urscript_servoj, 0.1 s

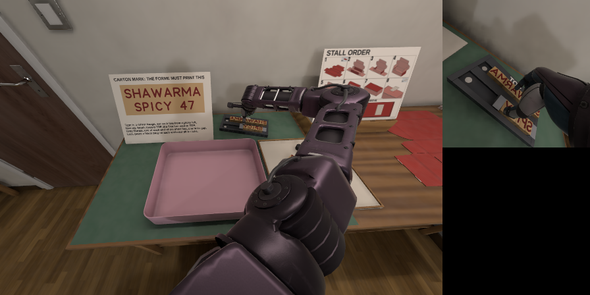R joints 41 94 -57 94 54 -58 74, 398 -576 71, 0 0 -100, 54 -84 0, 27, tips 12 12 105, 12 66 106, 5 37 62, -9 34 54, -18 33 48. Torso joints 606. Base. Head -49 49. Camera 102 -63 524, 43 -50 -75, -76 -65 0
servoj([0.7112, 1.6376, -1.0011, 1.6347, 0.9488, -1.0060, 1.2911])
rq_move(170)
set_thumb([0.012, 0.012, 0.105])
set_index([0.012, 0.066, 0.106])
set_middle([0.005, 0.037, 0.062])
set_ring([-0.009, 0.034, 0.054])
set_little([-0.018, 0.033, 0.048])
set_torso([0.606])
set_base([0.000, 0.000, 0.0000])
set_head([-0.8596, 0.8488])

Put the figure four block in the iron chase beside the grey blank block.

servoj([0.6736, 1.7448, -1.0732, 1.6206, 1.0926, -0.7394, 1.0435])
rq_move(171)
set_index([0.013, 0.067, 0.106])
set_ring([-0.009, 0.034, 0.055])
set_little([-0.018, 0.033, 0.049])
set_torso([0.605])
set_base([0.000, 0.000, -0.0001])
set_head([-0.8578, 0.8488])
